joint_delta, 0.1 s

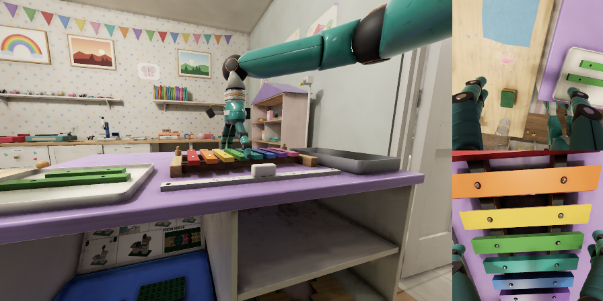R joints 123 71 -84 93 101 -86 57, 570 -226 814, 0 0 -100, 99 -13 0, 126, tips 0 -100 128, 12 99 130, -12 98 131. L joints 122 84 -65 82 -80 108 -61, 560 368 943, 0 0 -100, 0 -100 0, 126, tips 0 75 145, 12 -74 147, -12 -74 147. Torso joints 299. Camera 171 -35 881, 92 -38 -13, -38 -93 0

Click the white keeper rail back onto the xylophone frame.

R503501502502502497501500t500500500i500500500m500502498
